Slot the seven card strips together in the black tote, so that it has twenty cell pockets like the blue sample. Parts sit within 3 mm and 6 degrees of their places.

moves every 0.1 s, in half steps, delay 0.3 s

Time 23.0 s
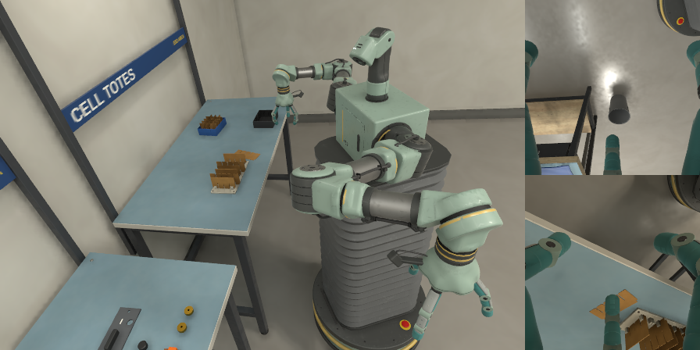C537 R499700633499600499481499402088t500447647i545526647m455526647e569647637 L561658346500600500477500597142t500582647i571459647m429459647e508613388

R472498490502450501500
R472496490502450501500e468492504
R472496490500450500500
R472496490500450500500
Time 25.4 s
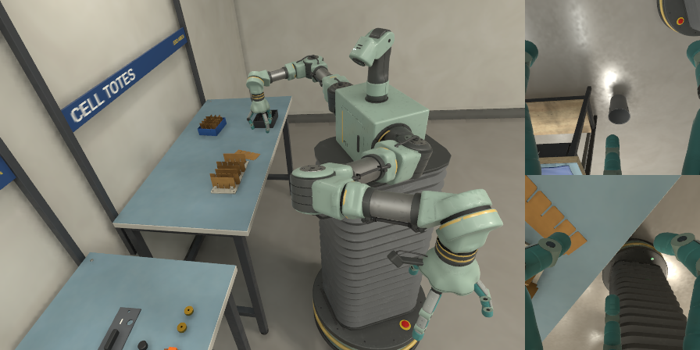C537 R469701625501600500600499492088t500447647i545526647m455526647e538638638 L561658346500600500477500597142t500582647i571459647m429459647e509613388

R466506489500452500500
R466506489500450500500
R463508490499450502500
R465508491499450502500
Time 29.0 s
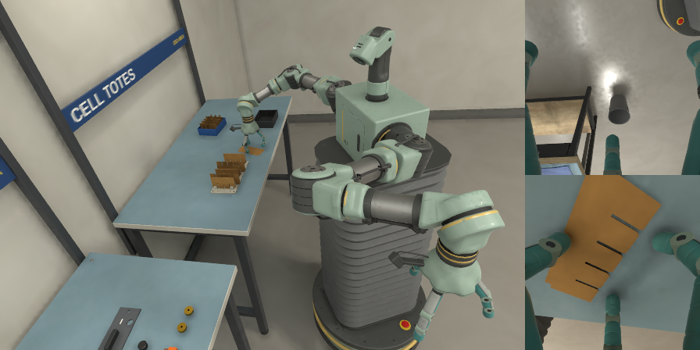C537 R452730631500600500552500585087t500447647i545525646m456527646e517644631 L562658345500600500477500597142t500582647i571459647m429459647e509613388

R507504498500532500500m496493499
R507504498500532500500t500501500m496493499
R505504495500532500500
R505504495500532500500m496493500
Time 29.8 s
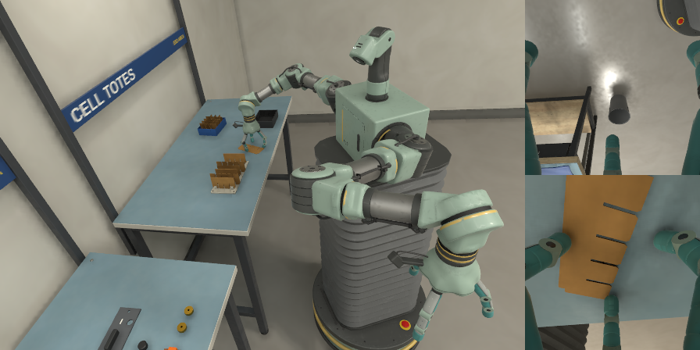C537 R453731633500600500577500564089t500448646i547525646m453524646e519644632 L561658345500600500477500597142t500582647i571459647m429459647e508613388

R503504495500534500500m505507501
R503504495500534500500m505507501
R503504495500532500500
R503504497500532500500t500499501i501500500m500500502
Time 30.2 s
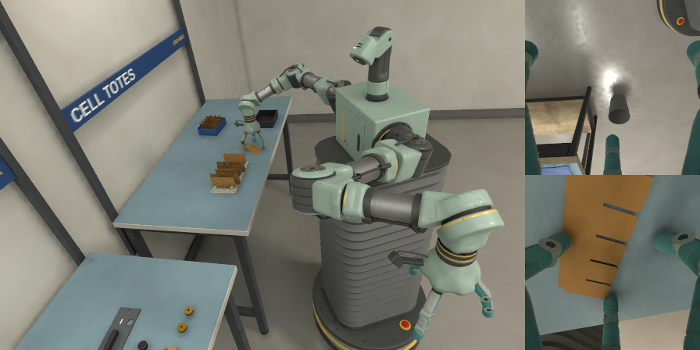C537 R454730632500600500587500549089t500448647i546525646m454526646e519644632 L562658345500600500477500597142t500582647i571459647m429459647e508613388

R503504497502532501500m495494502
R503504497502532501500
R501506496502532501500t500500499m493495499
R501506496501532502500t500501498m491495498
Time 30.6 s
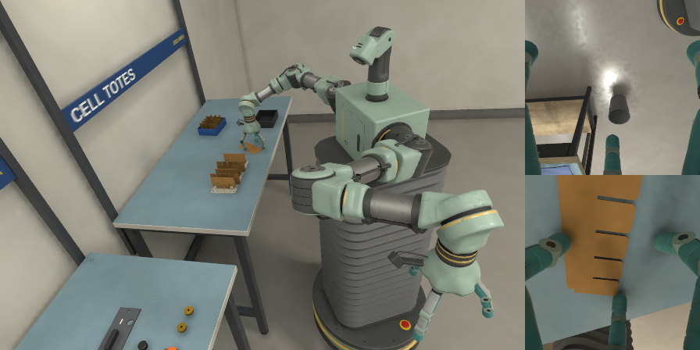C537 R454730631501600499595500533088t500448647i546525646m461533647e519644632 L562658345500600500477500597142t500582647i571459647m429459647e508613388

R502506494501534502500t500502498
R503504497502534501500t500503499m492495499
R503502497500532500500t500503500m495494500
R503502497498532499500t500502502i499501501m499493502
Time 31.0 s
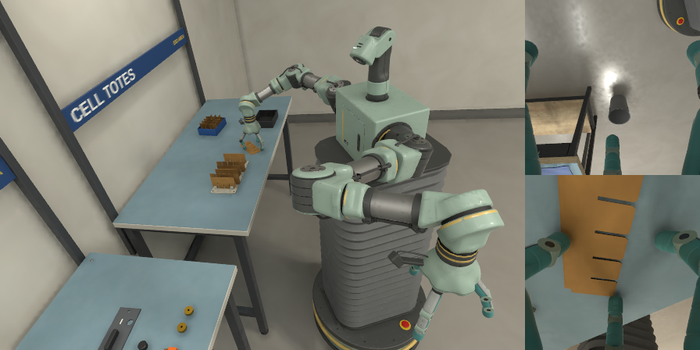C537 R454731631500600500599500515091t500447646i548525646m454529646e519644632 L562658345500600500477500597142t500582647i571459647m429459647e508613388

R503502495498532499500i499501500m502495502
R503502495500532500500t500501503m505500502
R503502495500532500500t500500502i499500500m509503502
R503504497500528500500
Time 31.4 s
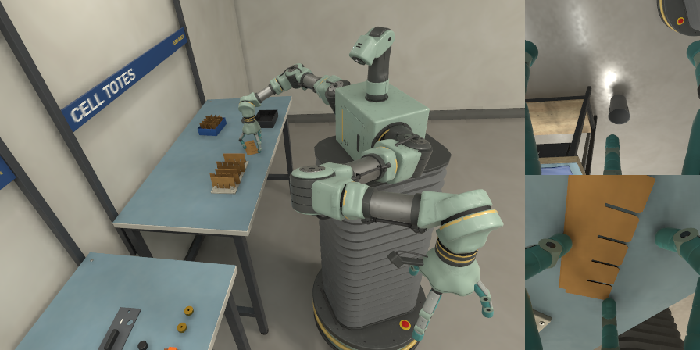C537 R454731631500600500600500497093t500449646i549524646m448525646e519644632 L561658345500600500477500597142t500582647i571459647m429459647e508613388

R504504501500522500500
R503504503501514498500
Rt500498497m498495498
R503506503502504499500t500496496m495493498
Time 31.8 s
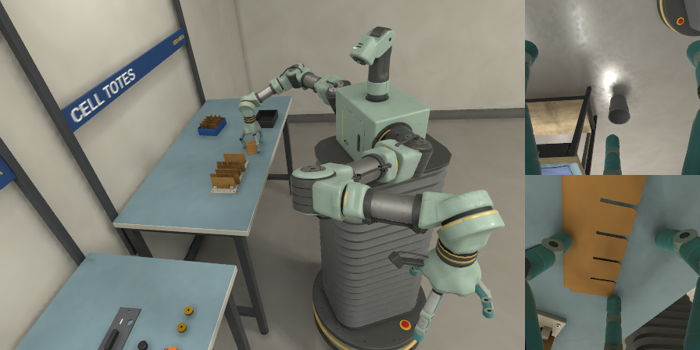C537 R454730629500600499598500481090t500448648i548524646m455529647e519644632 L562658345500600500477500597142t500582647i571459647m429459647e509613388

Rm494494498
R502502501t500497497m496494498
Rt500500499m499496500
R502494501t500502501m502498501
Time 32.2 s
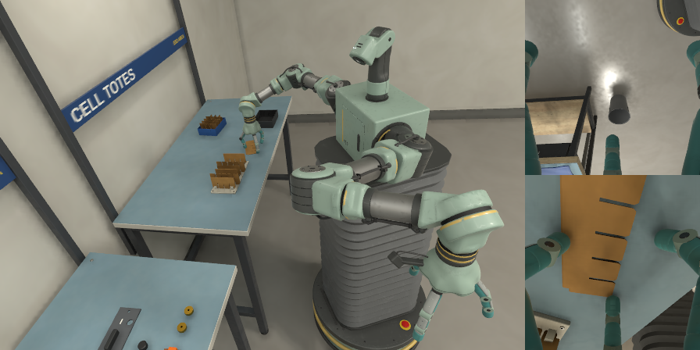C537 R454731630500600500597500477091t500446645i548524645m453526646e519644632 L562658345500600500477500597142t500582647i571459647m429459647e508613388

R502472499t500503503m507503503
R502450499499498502500m508505502
R500430500499492502500m505505501
R499432502500484500500m500502500
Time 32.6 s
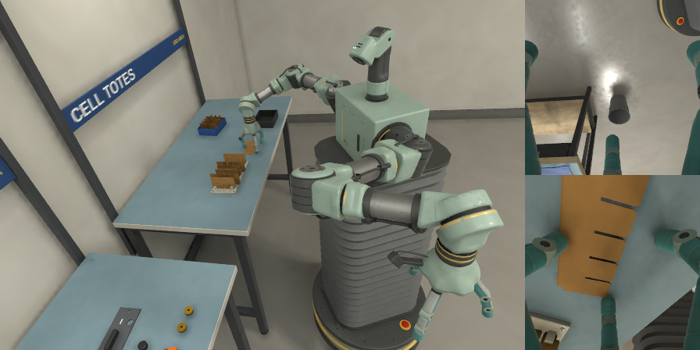C537 R454730630501600500597499476091t500446645i548524645m451522646e519644632 L561658345500600500477500597142t500582647i571459647m429459647e508613388

R497450505500470500500m497500500
R496474507500460500500
R495488511500454500500
R495496511500454500500
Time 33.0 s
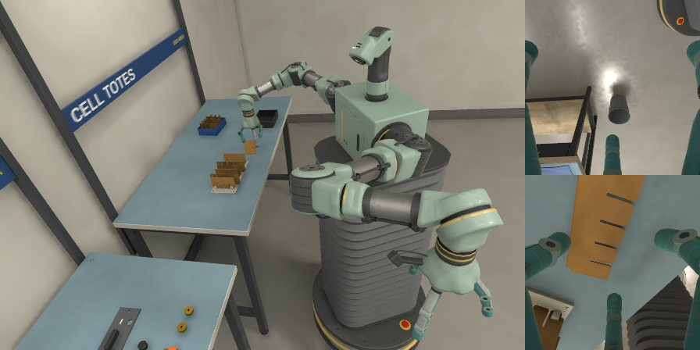C537 R454721630500600500598500482089t500447647i548524646m457527647e521642633 L562658346500600500477500597142t500582647i571459647m429459647e509613388

R494498513500452500500
R495498511500452500500m500500499
R494496509500452500500
R494496509500452500500
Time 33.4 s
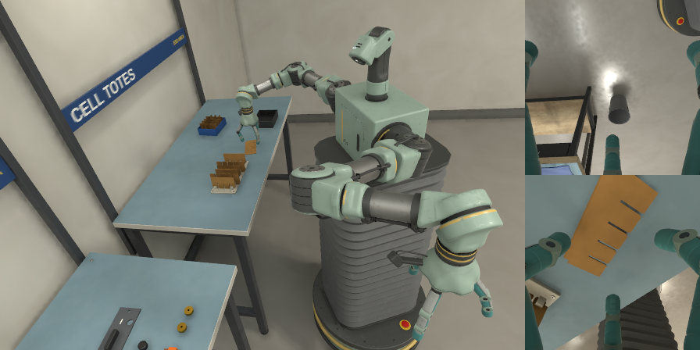C537 R452719632500600500600500507090t500447647i548524646m455527647e521641633 L561658346500600500477500597142t500582647i571459647m429459647e509613388

R494496509500452500500
R495496511500452500500
R495498511500452500500
R495498511502452501500
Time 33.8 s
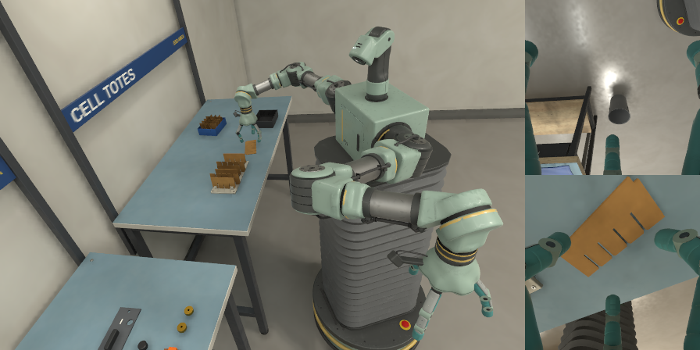C537 R451719634500600500594500535089t500447647i548524646m455527646e520642632 L561658346500600500477500597142t500582647i571459647m429459647e509613388

R495498511502452501500
R493498511499452502500
R493498511499452502500
R494498509500452500500
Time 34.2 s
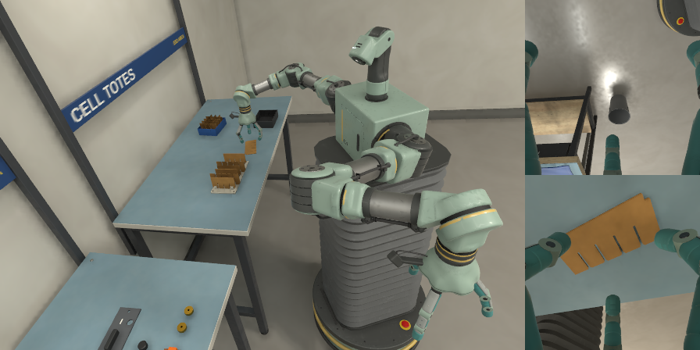C537 R450719636500600500580500559089t500447647i548524646m455527646e518642632 L561658346500600500477500597142t500582647i571459647m429459647e509613388

R494498509500452500500
R494496509500452500500
R495496511500454500500
R495496511500454500500
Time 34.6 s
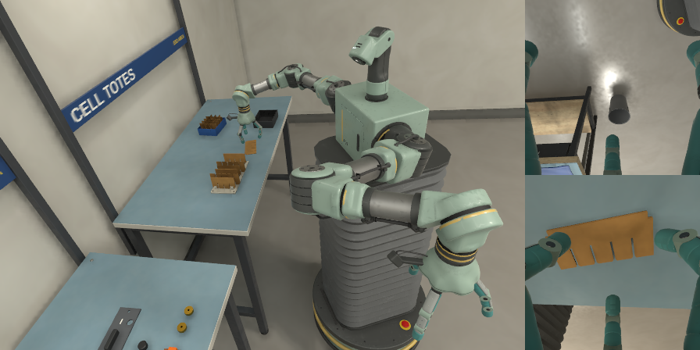C537 R448719638500600500561500579089t500447647i548524646m455527646e517643631 L561658346500600500477500597142t500582647i571459647m429459647e509613388

R495496511500452500500
R495496509500452500500
R495496509502452501500
R495496509502454501500
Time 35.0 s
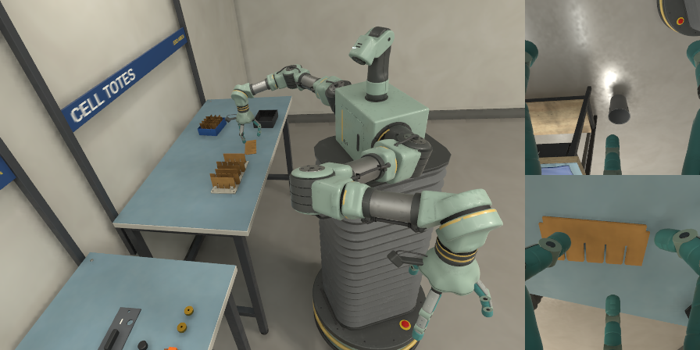C537 R447719640500600500537500593089t500447647i548524646m455527646e515643630 L561658346500600500477500597142t500582647i571459647m429459647e509613388

R495496509500456500500
R496496507500462500500
R497498503499470502500
R499498502499480502500
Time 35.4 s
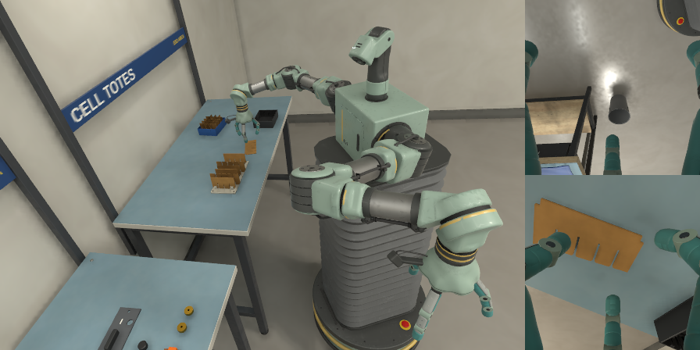C537 R446719641500600500510500599089t500447647i548524646m455527646e514644630 L561658346500600500477500597142t500582647i571459647m429459647e509613388

R500496500500488500500
R502496501
hold
hold
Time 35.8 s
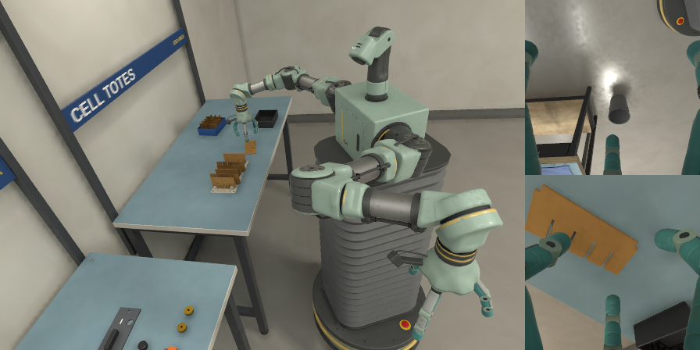C537 R445719642500600500494500600089t500447647i548524646m455527646e513644629 L561658346500600500477500597142t500582647i571459647m429459647e509613388

hold
Rt500490500i491498501m508495500
Rt500498501i494501502m504497502
Rt500498501i495500502m504497502
Rt500500502i495499502m504497502
Rt500498501i496498502m504498502
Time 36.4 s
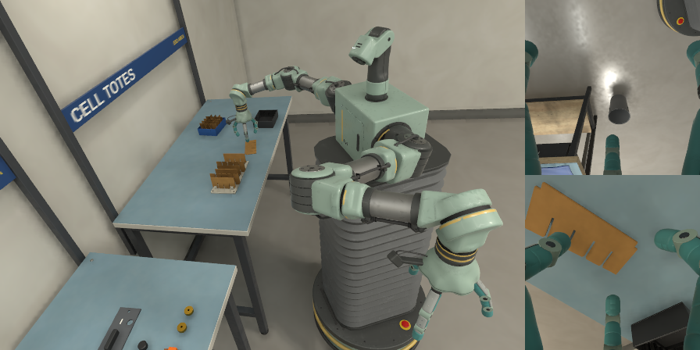C537 R445719642500600500492500600089t500446647i547524646m456526646e512644629 L561658346500600500477500597142t500582647i571459647m429459647e509613388

Rt500497501i496498502m505497502
Rt500495500i495497501m505497501
Ri494496501m507496501
Rt500496501i493496501m508496500
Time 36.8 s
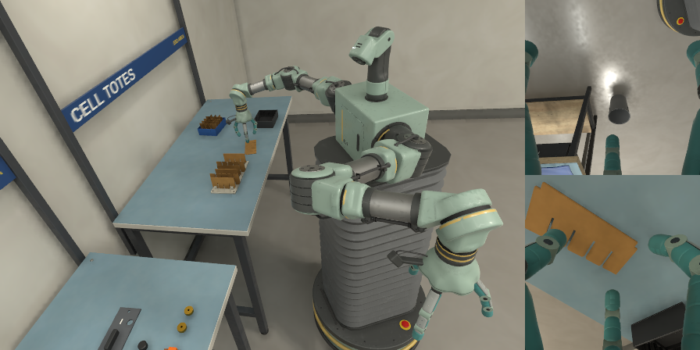C537 R445719642500600500492500600083t500442649i540523648m462522649e512644629 L561658346500600500477500597142t500582647i571459647m429459647e509613388

Rt500496500i493496500m508496499
Rt500496500i493496500m508495499
Rt500495500i492496499m507495499
Ri493496499m507496499
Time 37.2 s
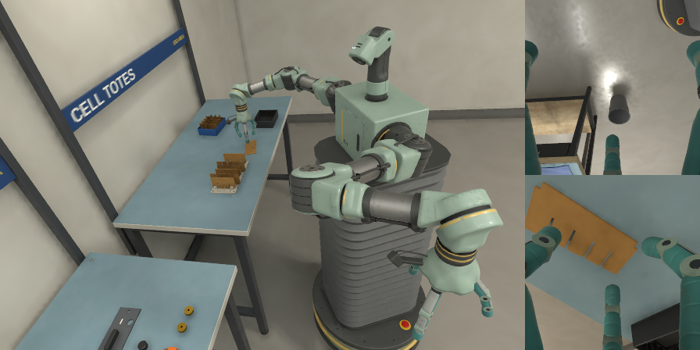C537 R445719642500600500492500600076t500437649i534520650m468519650e512644629 L561658346500600500477500597142t500582647i571459647m429459647e509613388

Rt500496500i493496499m507496499
R502506499500502500500t500496500i493496499m507496499
R502524499500506500500t500495500i493496499m507496499
R504540499500508500500t500495500i493496499m507496499
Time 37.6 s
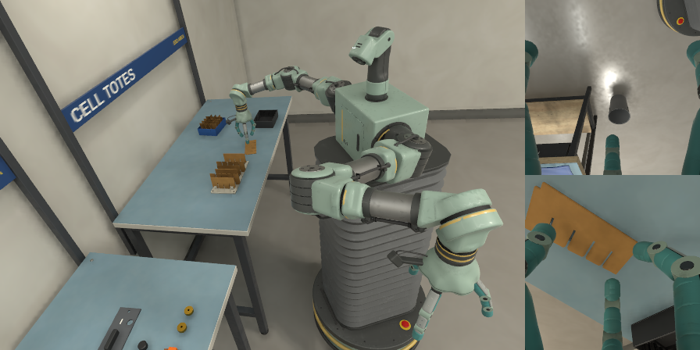C537 R445719643500600500492500600067t500432649i526515649m477513649e512644629 L561658346500600500477500597142t500582647i571459647m429459647e509613388

R504548499500508500500t500495499i493496499m506497499
R504544499499506502500t500494499i493496499m504498499
R502536499t500493498i495497499
R502524499
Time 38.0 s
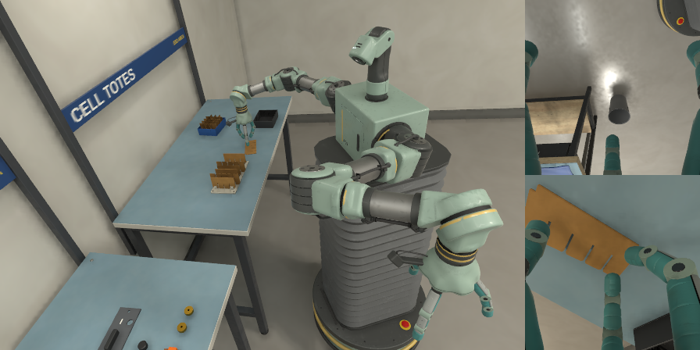C537 R445723642501600500495500600059t500426649i518511648m485509648e511646628 L561658346500600500477500597142t500582647i571459647m429459647e509613388

R502514499t500494498
R516506494t500495498
R538506489t500495498
R560506485
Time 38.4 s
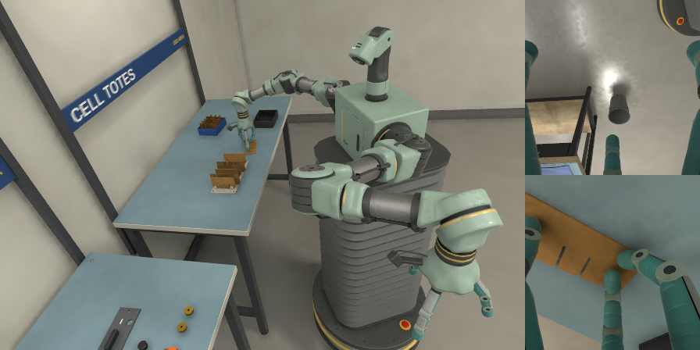C537 R445730643500600500497500600056t500419647i512507647m488507647e510648628 L561658346500600500477500597142t500582647i571459647m429459647e509613388

R577506483501500498500m497500500
R587504484i499500500m496500501
R590504483m494500502
R591504483
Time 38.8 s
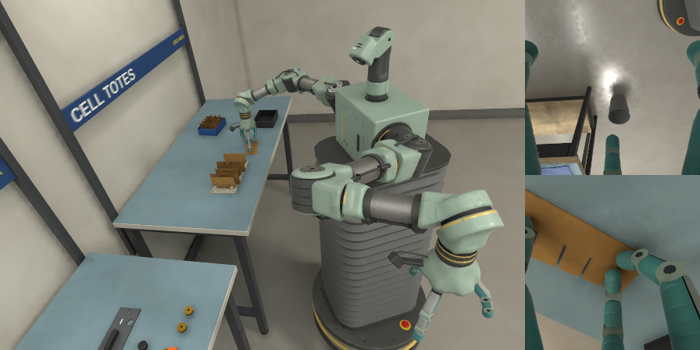C537 R449730641499600500497500600059t500414645i512506646m490507646e515646630 L561658345500600500477500597142t500582647i571459647m429459647e509613388

R591506483
R585506485m500501501
R572504486m500502502e547482510 Le498504501
R553504489m500503502
